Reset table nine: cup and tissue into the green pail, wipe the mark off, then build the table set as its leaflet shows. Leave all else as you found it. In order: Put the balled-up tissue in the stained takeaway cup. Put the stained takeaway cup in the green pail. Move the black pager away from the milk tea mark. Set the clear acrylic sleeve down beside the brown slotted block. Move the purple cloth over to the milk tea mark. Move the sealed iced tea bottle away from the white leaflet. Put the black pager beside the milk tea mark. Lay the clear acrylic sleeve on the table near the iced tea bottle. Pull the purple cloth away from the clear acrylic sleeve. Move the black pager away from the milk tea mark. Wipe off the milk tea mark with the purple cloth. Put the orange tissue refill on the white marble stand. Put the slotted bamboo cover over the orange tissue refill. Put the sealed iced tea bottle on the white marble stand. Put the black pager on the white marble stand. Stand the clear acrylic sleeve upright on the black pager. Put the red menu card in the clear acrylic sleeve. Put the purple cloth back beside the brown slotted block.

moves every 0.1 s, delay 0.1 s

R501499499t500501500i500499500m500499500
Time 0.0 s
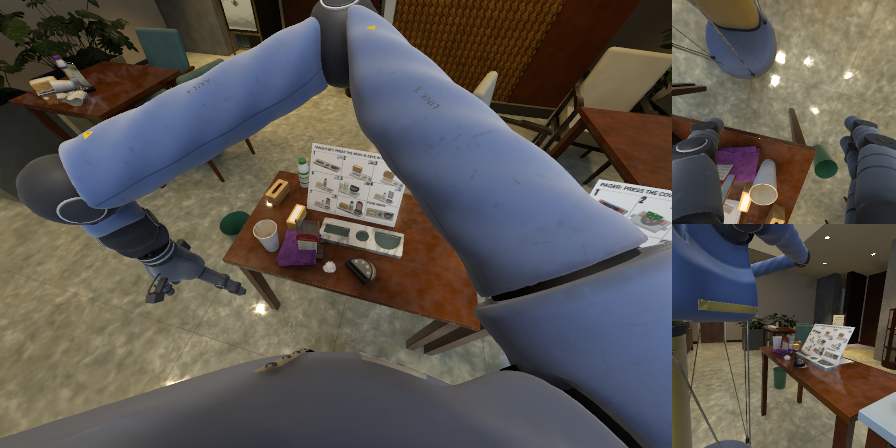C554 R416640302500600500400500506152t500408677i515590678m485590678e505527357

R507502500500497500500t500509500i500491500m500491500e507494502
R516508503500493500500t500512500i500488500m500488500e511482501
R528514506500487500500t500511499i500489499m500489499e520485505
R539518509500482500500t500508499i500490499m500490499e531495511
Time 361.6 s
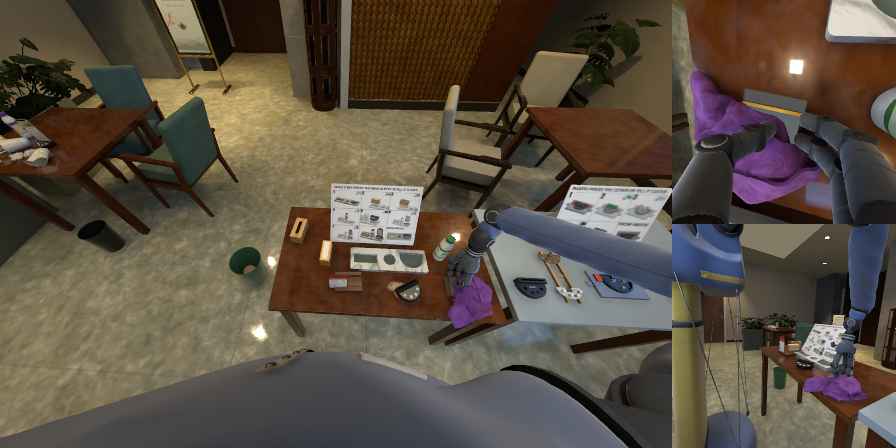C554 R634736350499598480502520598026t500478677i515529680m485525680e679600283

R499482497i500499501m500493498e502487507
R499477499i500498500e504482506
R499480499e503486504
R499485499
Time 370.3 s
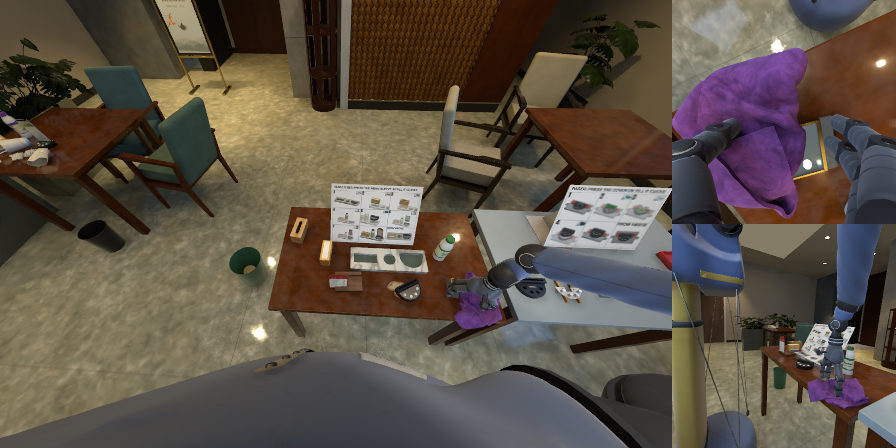C553 R639738330497600502413496549119t500430678i515573678m485570680e692584259

R506512497t500487499i500510500m500516497
R505511497t500496499m500502499
R503509497502500505500t500501500m500497500
Rt500503501m500494501
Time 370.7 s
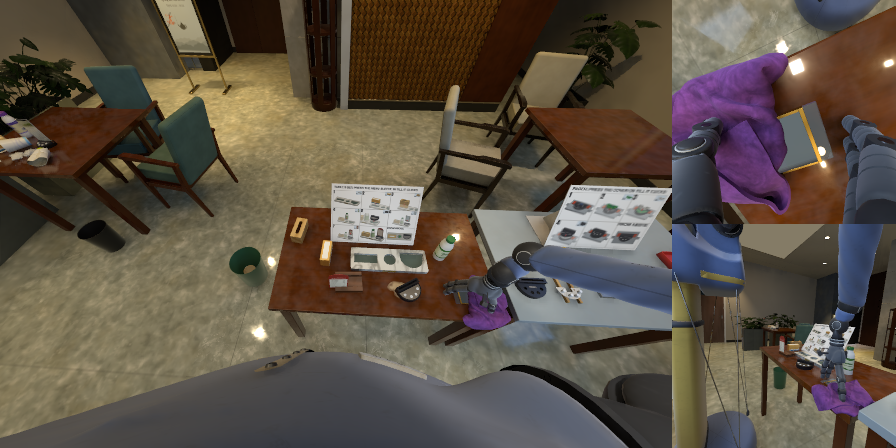C554 R641739330500600500413500549152t500406676i515588678m485594677e692585260

Rt500504501i500499500m500497500
Rm500497500
Rt500505502
Rt500506502
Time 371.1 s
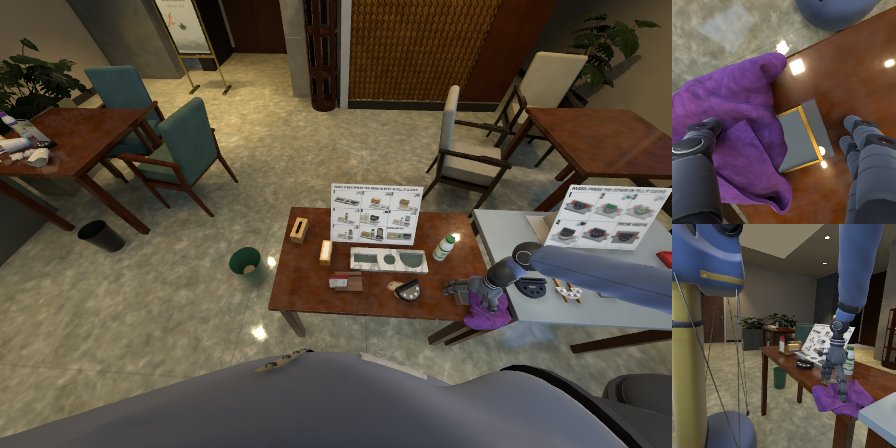C553 R641739330500600500413500549152t500406675i515589678m485589678e691585260

Rt500507502
Rt500508503i500498500
hold
Rt500509505
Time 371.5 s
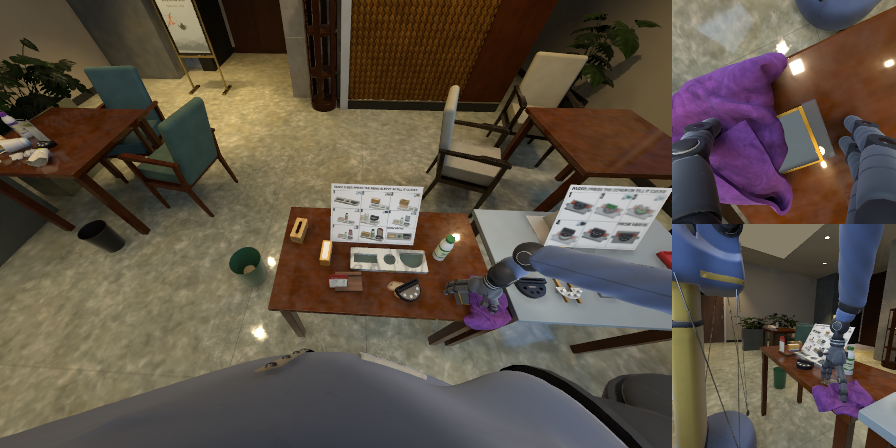C553 R641739330500600500413500549152t500406674i515588678m485588678e691585260

Rt500510505i500499501m500499501
hold
Rt500510504
Rt500511504
R499505498504500507500
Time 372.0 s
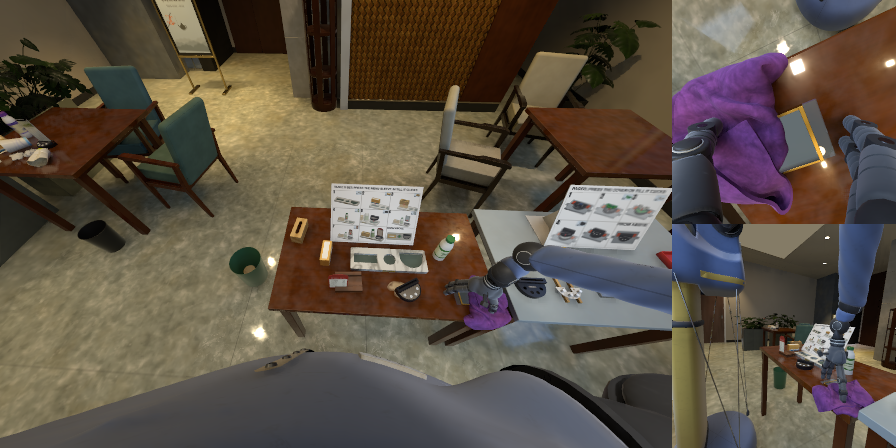C553 R642739330501600500413501549152t500407676i515588678m485589678e691585260

R500501498505500510500t500512504
R500497498506500512500i500501500
R500496499507500512500i500501500m500501500
R499498500506500510500t500511504
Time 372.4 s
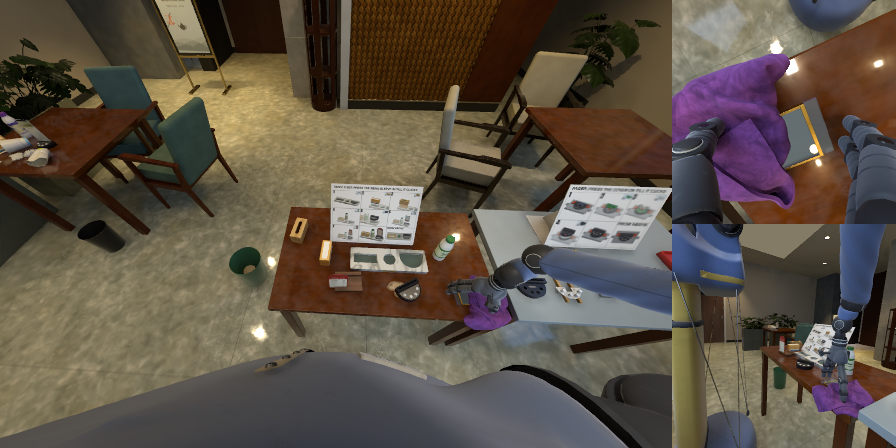C553 R642737329494600503413493549152t500410676i515588678m485588678e693582256

R498500500504500508500
R496502500
hold
Rt500510504
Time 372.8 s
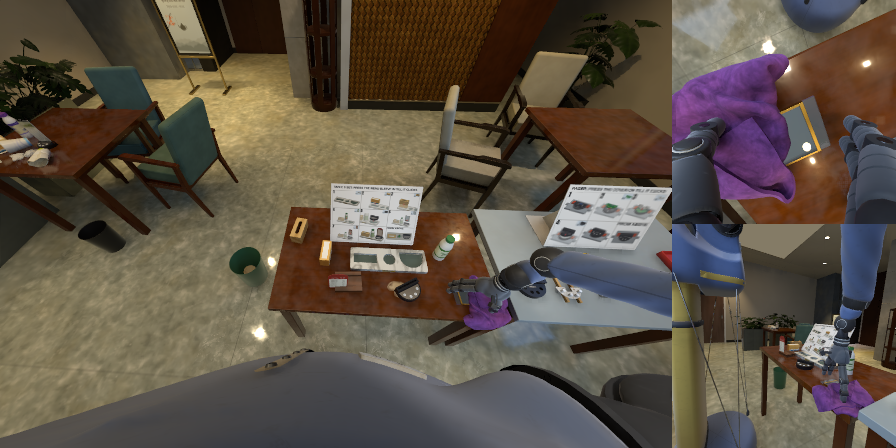C553 R642736329490599506414488549152t500410677i515589678m485589678e694580253

hold
R499503499t500511501i500492500m500492500
R503503496503500506500t500512500i500489500m500489500
R506503494504500507500t500512500i500489500m500489500
R507503493504499507500t500512501i500490499m500490499
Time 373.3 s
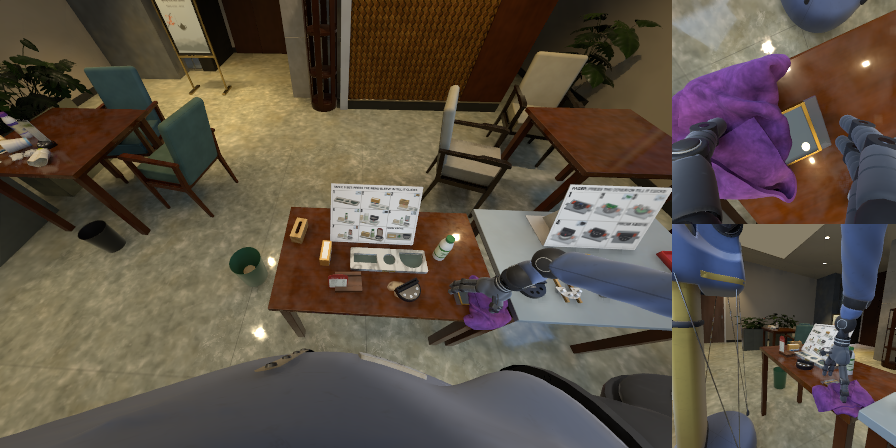C553 R643736329489599506414487549146t500413676i515581679m485582679e694579251

R507504494504500507500t500511501i500490499m500490499
R507504494504500507500t500509501i500490500m500490500
R508505493t500508501i500488500m500488500
R508505493504499507500t500507501i500488500m500488500
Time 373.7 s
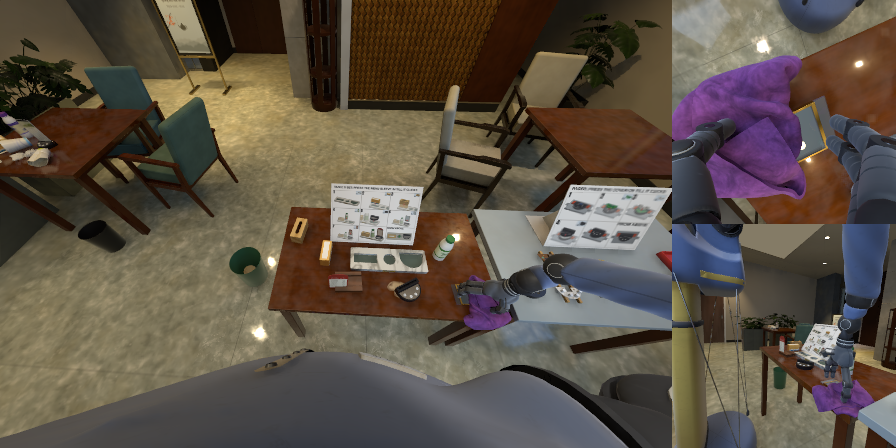C553 R647735327485599508414483549120t500426676i515569678m485569678e695576247

R506507494503499505500t500506501i500489500m500488500
R502510496500500501500t500505500i500495500m500495500
R499512499498500497500t500504500i500496500m500496500
R496514500497500495500t500505500e496511517
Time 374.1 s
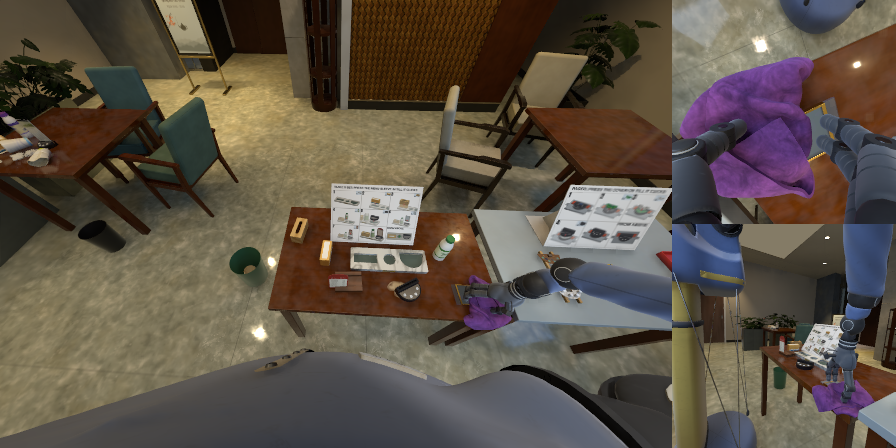C553 R650736325484598509414482548095t500439676i515557678m485556678e696575246

R496513500497500495500t500499501i500494500m500494500
R496512500498500497500t500510501i500486499m500486499
R498512499499500499500t500520499i500479498m500479498
Rt500517500i500483499m500483500
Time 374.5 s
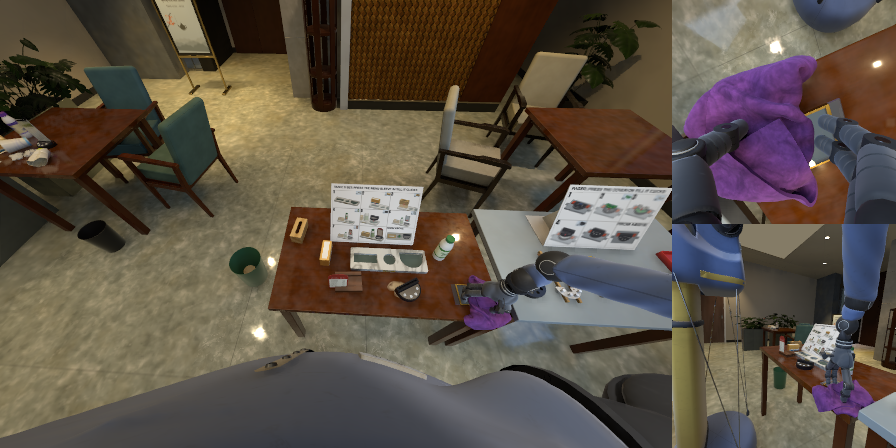C553 R650738325494600504413493549089t500441676i515553677m485553677e695578252

Rt500510500i500486500m500486500
Rt500506501i500490501m500489501
Rt500503500
hold
